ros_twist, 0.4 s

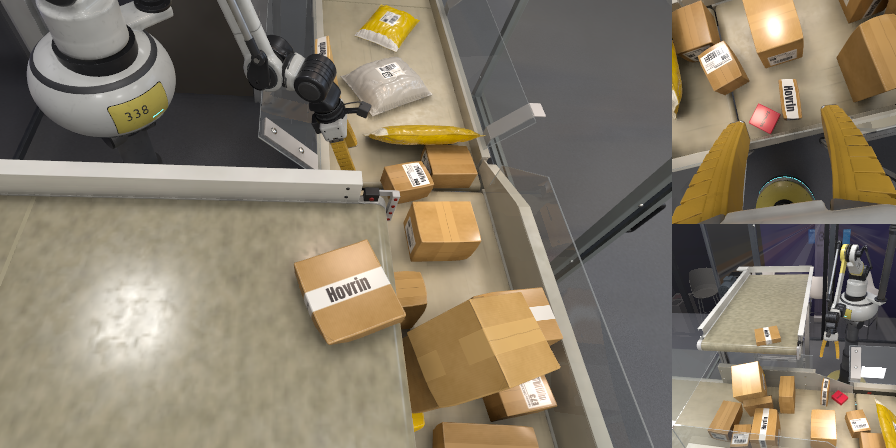R 600 288 360, 31 27 -91, 66 -75 0, 84. Camera 985 -318 1171, -30 45 -84, 73 67 10

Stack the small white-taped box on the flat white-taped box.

twist: {linear: {x: 0.041, y: 0.019, z: -0.151}, angular: {x: 0.00, y: 0.00, z: 0.00}}
gripper: {position: 0.083}
